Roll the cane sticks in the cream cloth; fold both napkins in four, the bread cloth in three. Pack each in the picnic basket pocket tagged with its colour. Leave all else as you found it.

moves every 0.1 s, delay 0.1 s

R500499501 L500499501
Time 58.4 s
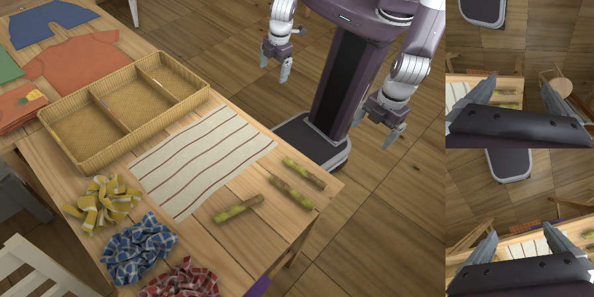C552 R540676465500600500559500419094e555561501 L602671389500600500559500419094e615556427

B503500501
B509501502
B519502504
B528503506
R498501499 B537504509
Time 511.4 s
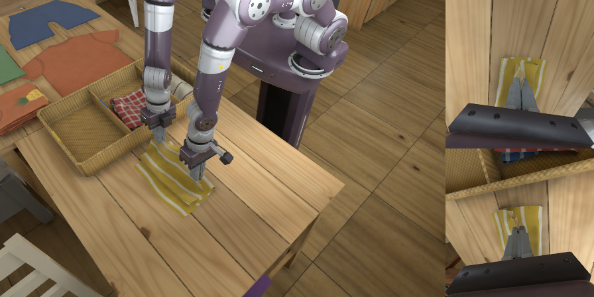C552 R445691401488599488571517569002e467573438 L477692367488599488430483431006e507571391

hold
hold
hold
hold
hold
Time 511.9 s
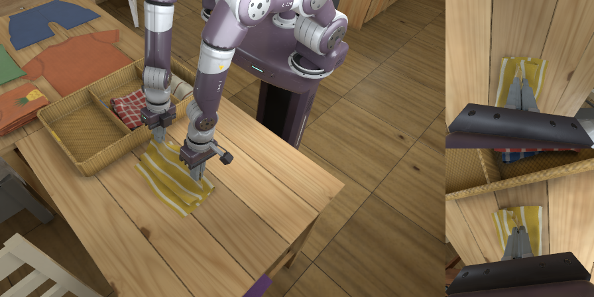C552 R445691401488599488571517569002e467573438 L477692367488598488430483431006e507572391

hold
hold
hold
hold
R500500500 L499500500
R499502500 L498501499
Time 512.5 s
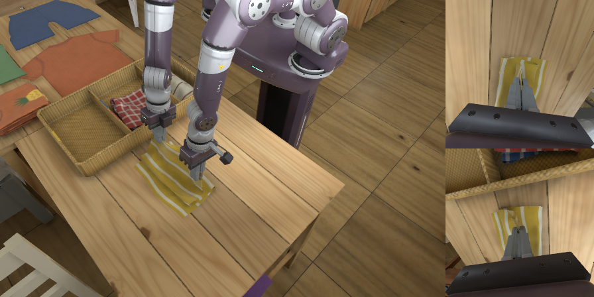C552 R445691401488599488571517569002e467573438 L477692367488598488430483431006e507571391

R497503498499500501500 L496503496499500501500
R496504497 L496504495
R497506497498500501500 L495505494499500501500
R497507497 L493506493
R498508499 L495508495
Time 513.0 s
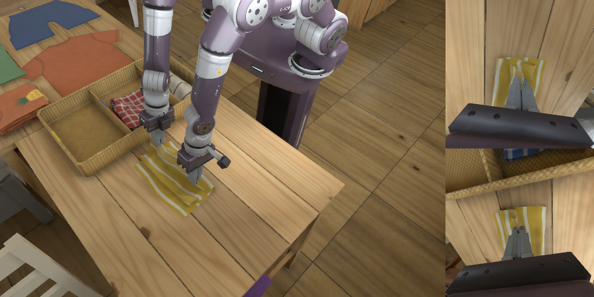C552 R444693399487598487570519569002e466575437 L475694365487598487430481431006e506574390

R500508501501500500500 L498509497500500500500
R504509503502500499500 L502510501502500498500
R506510505502500498500 L504510504502500498500
R507510506501500498500 L505510505502500498500
R507510508501500498500 L506510506
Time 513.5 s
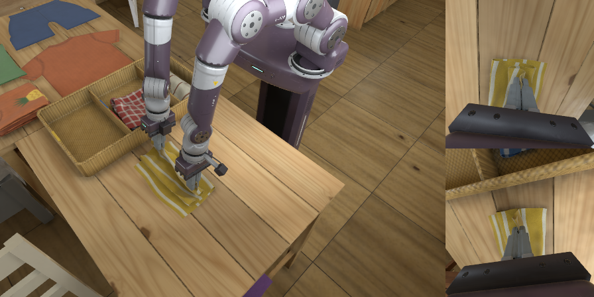C552 R444698400488599489571516569002e465580435 L474699363488599488429483431006e504579387

R506508507 L505507505501500499500
R505506505501500499500 L504505504
R504503503 L503503503
R503501502 L502502502
hold
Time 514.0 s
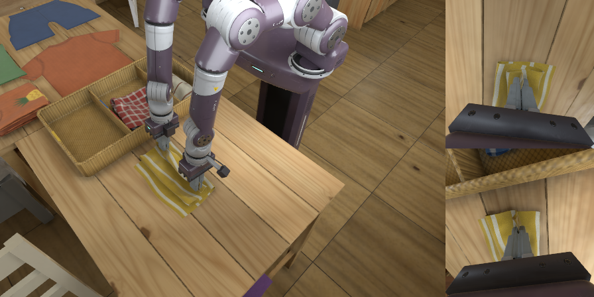C552 R447703402491599490571513569002e465582434 L476704365490599490429486431006e503582387

R501500501
L500499501
hold
hold
hold
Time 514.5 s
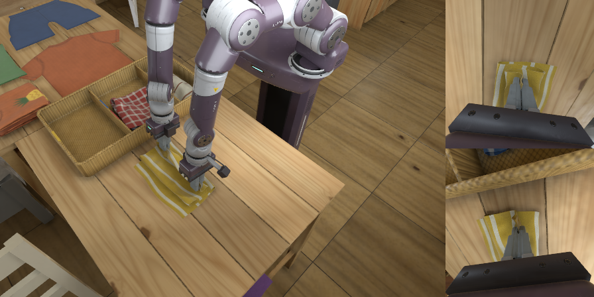C552 R447703402491599490571513569002e465582434 L476704366490599490429486431006e503582387

L501499501
R501499501500500500514 L501499501500500500515
R502499502500500500505 L502499502
R503499503501500499500 L503499503501500499500
R504498504501500499510 L504499504501500498500
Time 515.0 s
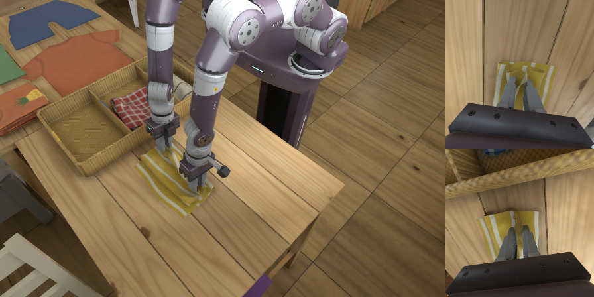C552 R448703403491599490571513569008e465582434 L477704366490599490429486431021e503582387

R504499505501500498526 L505499505502500498510
R504499505502500498500 L505498505
R505499505502500498512 L505498505501500499513
R505499505 L505499505502500498500
R505499505501500499513 L505499505502500498512
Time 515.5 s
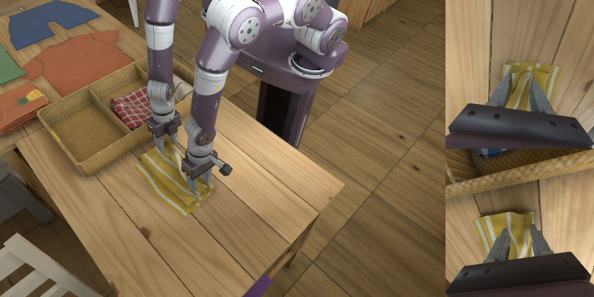C552 R450703405494600493571509569043e465581433 L479704368493600493429490430044e503581387

R505499505502500498500 L505499505501500498500
R504499504502500498506 L504499505501500498506
R503499503 L503499504
R502499503 L503499503
L502499502501500500500
